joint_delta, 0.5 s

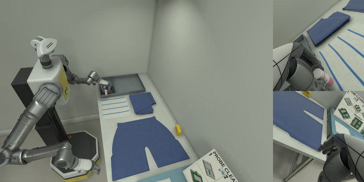R joints -45 33 28 137 43 -62 9, 249 -548 123, 0 0 -100, 98 -20 0, 104, tips 9 -10 133, 25 112 135, 7 113 135, -11 113 131. L joints -1 33 -33 140 2 -91 43, 435 225 128, 0 0 -100, -100 3 0, 19, tips 16 -33 133, 25 -68 135, 7 -67 134, -11 -64 131. Torso joints 826. Base. Camera 393 -990 1159, 23 73 -65, 97 -25 6

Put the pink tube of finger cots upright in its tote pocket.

L411570609486569607471485t500489497i499507498m500503499r500500500 B500500500
